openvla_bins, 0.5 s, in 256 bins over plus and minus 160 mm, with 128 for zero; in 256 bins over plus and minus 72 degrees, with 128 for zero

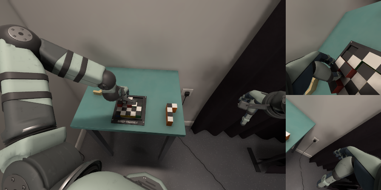R 342 53 441, 0 61 79, 41 -73 55, 81, tips 13 -10 103, 18 89 104, 3 90 105, -11 90 102. L -93 24 696, 1 61 79, -14 78 -61, 23, tips 13 -23 105, 19 -60 106, 3 -59 105, -8 -34 56. Base. Head 24 53. Camera 1463, 0 -61 -80

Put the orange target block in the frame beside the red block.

128 128 128 128 128 128 255 128 128 128 128 128 128 128 128 128 128 128 128 128 128 128 128 128 128 106 128 127 128 127 128 128 128 128 128 128 128 128 128 128 128 128 128
